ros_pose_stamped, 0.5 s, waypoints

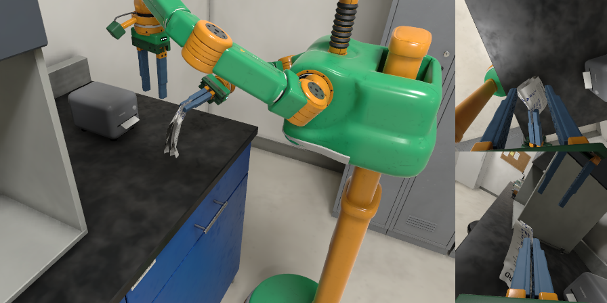R 392 108 163, 22 97 -9, 88 -16 44, 2. L 416 206 246, 1 -1 -100, 98 -22 1, 45. Camera -62 835 610, 34 -75 -57, -90 -44 4
right_pose: {position: {x: 0.3925, y: 0.1081, z: 0.1632}, orientation: {x: -0.456, y: -0.579, z: -0.610, w: 0.291}}
right_gripper: {position: 0.0021}
left_pose: {position: {x: 0.4155, y: 0.2058, z: 0.2456}, orientation: {x: 0.780, y: 0.626, z: 0.001, w: 0.006}}
left_gripper: {position: 0.0447}

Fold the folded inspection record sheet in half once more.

right_pose: {position: {x: 0.3921, y: 0.1083, z: 0.1635}, orientation: {x: -0.150, y: -0.724, z: -0.674, w: -0.013}}
right_gripper: {position: 0.0030}
left_pose: {position: {x: 0.4156, y: 0.2058, z: 0.2455}, orientation: {x: 0.780, y: 0.626, z: 0.001, w: 0.006}}
